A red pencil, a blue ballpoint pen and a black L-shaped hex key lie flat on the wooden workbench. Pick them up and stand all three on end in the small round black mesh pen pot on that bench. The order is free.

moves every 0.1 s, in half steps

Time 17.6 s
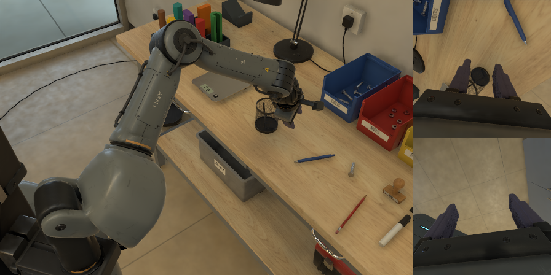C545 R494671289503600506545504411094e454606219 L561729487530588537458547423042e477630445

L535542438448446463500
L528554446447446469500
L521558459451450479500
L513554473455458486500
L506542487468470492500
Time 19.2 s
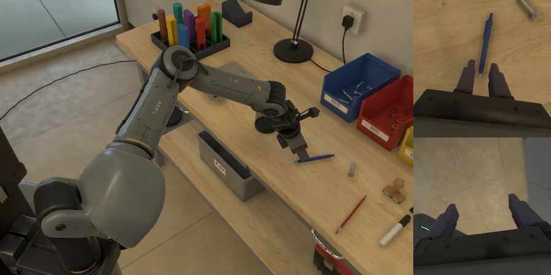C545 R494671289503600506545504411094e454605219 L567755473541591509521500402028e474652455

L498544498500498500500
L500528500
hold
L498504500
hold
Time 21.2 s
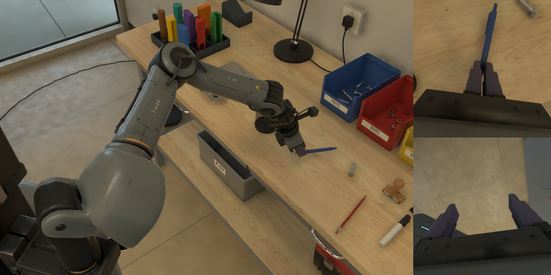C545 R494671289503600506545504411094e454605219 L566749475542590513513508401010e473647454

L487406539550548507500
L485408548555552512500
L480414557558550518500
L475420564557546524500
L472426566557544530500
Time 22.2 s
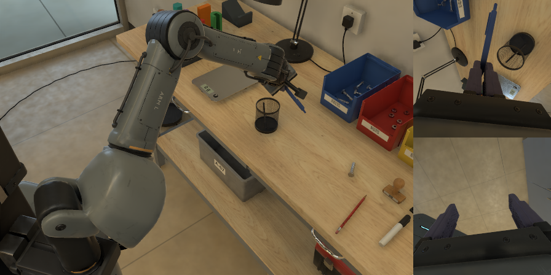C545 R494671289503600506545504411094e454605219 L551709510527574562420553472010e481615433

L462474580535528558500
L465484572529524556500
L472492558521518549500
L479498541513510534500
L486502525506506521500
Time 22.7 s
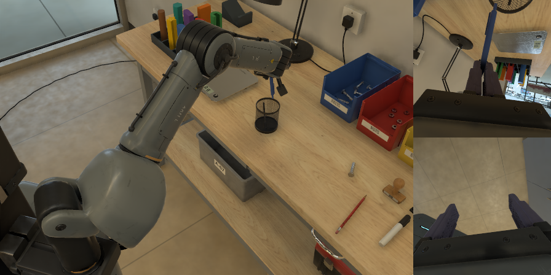C545 R494671289503600506545504411094e454605219 L543705528508566575401513499010e495620427

L494502511
hold
hold
L500518498
L502536498
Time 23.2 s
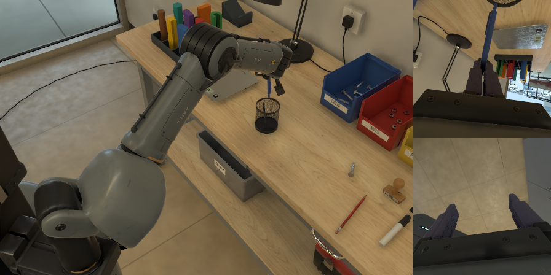C545 R494671289503600506545504411094e454605219 L542707529506565576400509501010e496621427

L502558491
L503570485
L505576481
L507574482
L507562484
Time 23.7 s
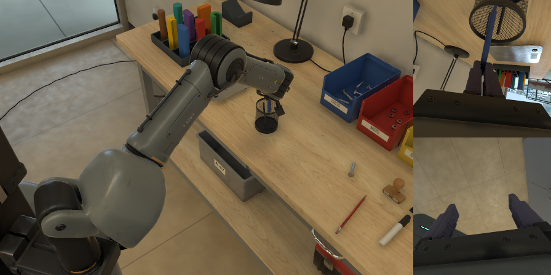C545 R494671289503600506545504411094e454605219 L544725525506565576400509500010e501631430

L504548487
L502532491
L501520496e500512508
L504508497
L502502500
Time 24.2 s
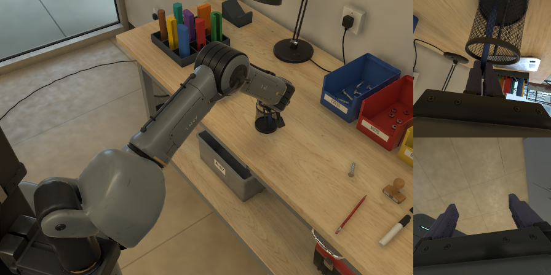C545 R494671289503600506545504411094e454605219 L544733523506565576400509500010e503635432

hold
hold
L500500500500500500512
hold
hold
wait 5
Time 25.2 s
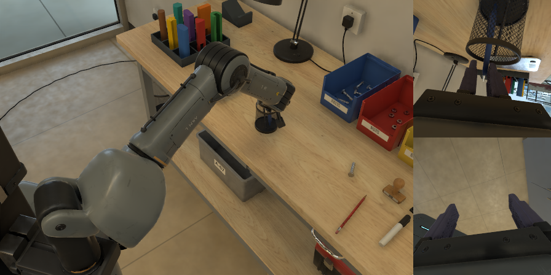C545 R494671289503600506545504411094e454605219 L545733523506565576400509500022e503635432

hold
hold
L500488490
L504476477
L513464449499494492500
L524460420494486479500
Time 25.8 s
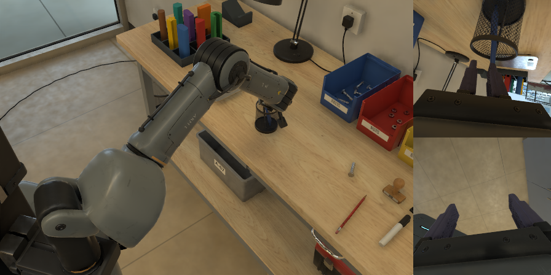C545 R494671289503600506545504411094e454605219 L546729518506565575401511499022e502630429

L536466400486474460500
L542476388479462443505
L545484382474454436500
L546492379472452438510
L548498379470450440500
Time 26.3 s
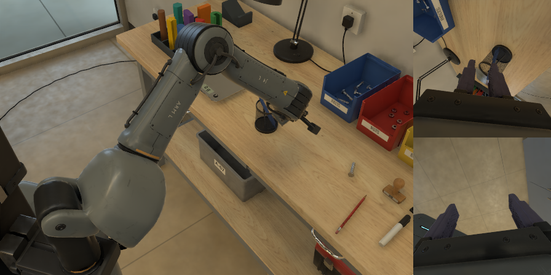C545 R494671289503600506545504411094e454605219 L557722487517573566425553461032e493620429

L550504379467448443505
L549508381466446447500
L549510383464444452500
L549516383465444456500
L549520383464442458500
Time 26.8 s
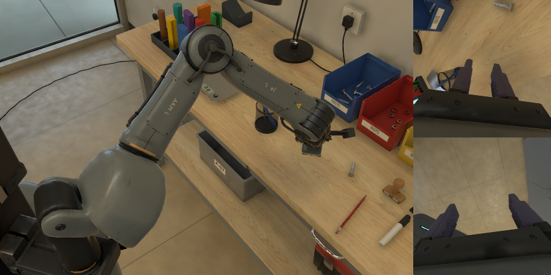C545 R494671289503600506545504411094e454605219 L571725454524582552486556419037e495624431

L547526383462442460500
L548532385462440462500
L546540388461438467500
L543548392462438471500
L536558412465442476500
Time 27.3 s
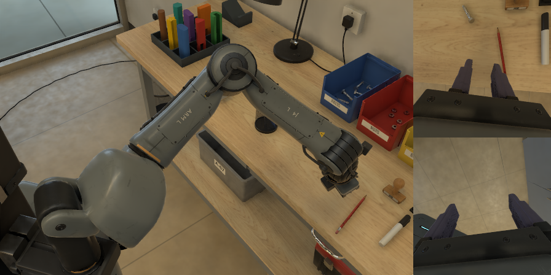C545 R494671289503600506545504411094e454605219 L583734423527589537550520416037e508633424

L526562434470450481500
L515552463479466488500
L505536485488480492500
L502518498493490497500
L500504500
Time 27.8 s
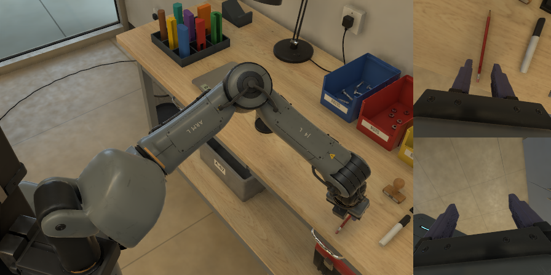C545 R494671289503600506545504411094e454605219 L587746414527592530574500433037e514641421

L500500500500500500500
hold
L500502500500500500494
L498518500
L498536498500502500484
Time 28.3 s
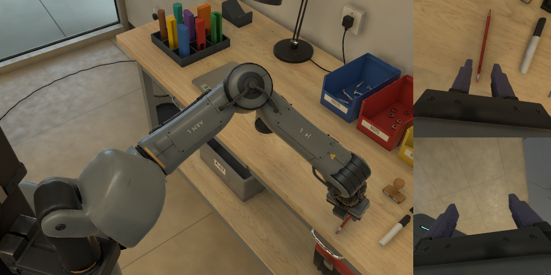C545 R494671289503600506545504411094e454605219 L587748414527592530574500433037e515641421

L498550498
L498554498
L500542498
L500526500
L500512500
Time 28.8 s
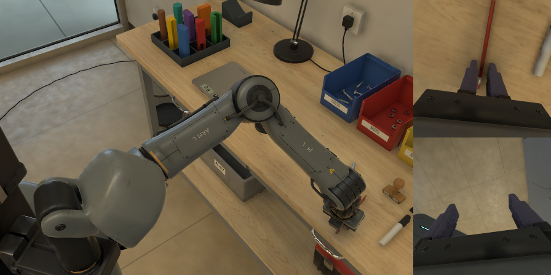C545 R494671289503600506545504411094e454605219 L587759413527592530574500432021e518647419

hold
hold
L500500500500500500487
hold
hold
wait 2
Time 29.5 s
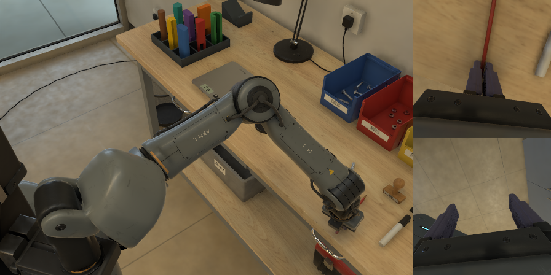C545 R494671289503600506545504411094e454605219 L587760413527592530574500432007e518647419

hold
L500500500500500500497
hold
hold
L500488500
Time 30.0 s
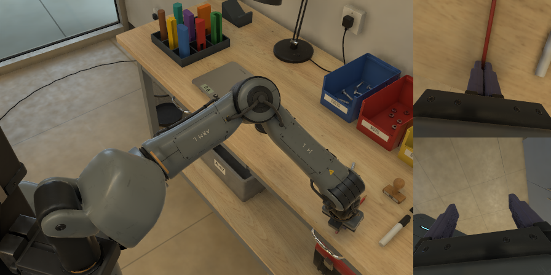C545 R494671289503600506545504411094e454605219 L587760413527592530574500432007e518647419

L498470502500502500500
L496444513507510503500
L491422526514518508500
L483406542521532512500
L475402560526542518500
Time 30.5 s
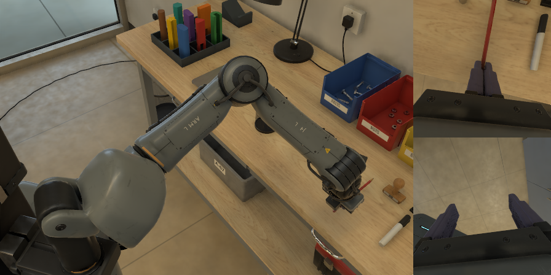C545 R494671289503600506545504411094e454605219 L584740420527590535559513420007e512637422

L467406575531544523500
L465414584531544527500
L462420591530544529500
L459428595530544531500
L456436600529542533500
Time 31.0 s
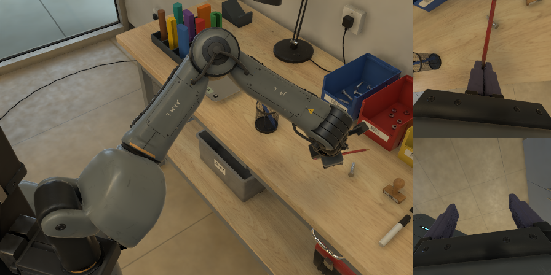C545 R494671289503600506545504411094e454605219 L573718444522584549514547413007e498624428

L456440602529540537500
L455444604528540540500
L453448605524540542500
L451454607523538545500
L451458609523538545500
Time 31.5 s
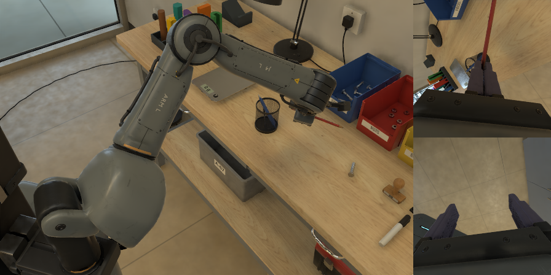C545 R494671289503600506545504411094e454605219 L560704474511578562461560430007e488615428

L452464611519538549500e482498512
L450468611518536552500e489508516
L448476612516534552500
L448478612514532554500
L448482612511532557500
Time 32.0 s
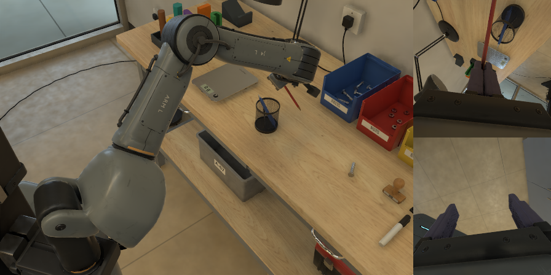C545 R494671289503600506545504411094e454605219 L546697504496570571417537458007e487615429

L449488607506530556500
L455494596503526550500
L464498578502520542500
L475500552502514530500e528520495
L486502531501508518500e519512494
